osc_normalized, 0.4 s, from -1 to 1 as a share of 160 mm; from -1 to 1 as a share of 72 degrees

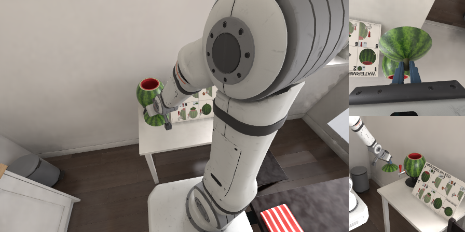R 488 144 314, 60 20 -77, -31 95 0, 12. Base. Head -10 50. Camera -1 137 837, 63 -11 -76, -17 -98 0

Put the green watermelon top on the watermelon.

[0.143, 0.014, 0.194, 0.000, -0.001, -0.003, 0.86, 0.000, 0.000, 0.000, 0.000, 0.000]
